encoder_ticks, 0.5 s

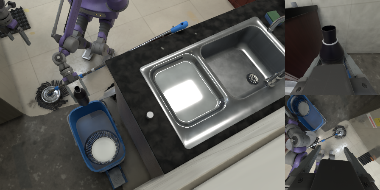R joints -10 27 62 -2 77 10, 551 -82 859, 0 0 -100, 0 -100 0, 80. L joints -9 39 118 -72 58 91, 672 257 655, 57 71 -41, 78 -63 0, 64. Torso joints 67. Camera 1026 652 1751, -40 -7 -92, -30 95 6
1932,2355,2749,2021,2921,2167,80,1950,2496,3389,1230,2702,3080,64,67

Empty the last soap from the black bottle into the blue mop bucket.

1928,2323,2740,2018,2914,2172,80,1948,2463,3385,1224,2702,3089,55,14
